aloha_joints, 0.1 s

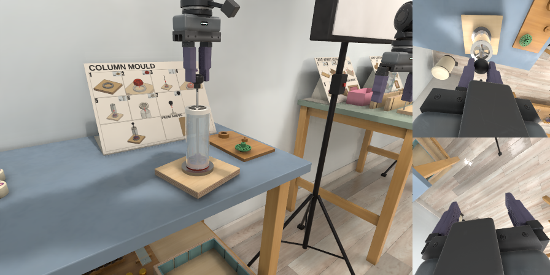R joints -30 8 -19 116 28 -85 -8, 238 -196 190, 0 0 -100, 0 -100 0, 94. L joints 14 81 -61 124 -53 -32 146, 221 374 257, 0 0 -100, 45 -89 0, 28. Torso joints 786. Base. Camera -340 463 320, 92 -18 -35, -19 -98 1
[0.249, 1.413, -1.072, 2.163, -0.916, -0.556, 2.541, 0.30, -0.515, 0.136, -0.325, 2.016, 0.492, -1.475, -0.142, 1.00, 0.786, 0.000, 0.000, 0.000]

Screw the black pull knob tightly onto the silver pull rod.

[0.250, 1.404, -1.075, 2.153, -0.914, -0.558, 2.467, 0.17, -0.516, 0.137, -0.324, 2.017, 0.492, -1.476, -0.142, 1.00, 0.786, 0.000, 0.000, 0.000]
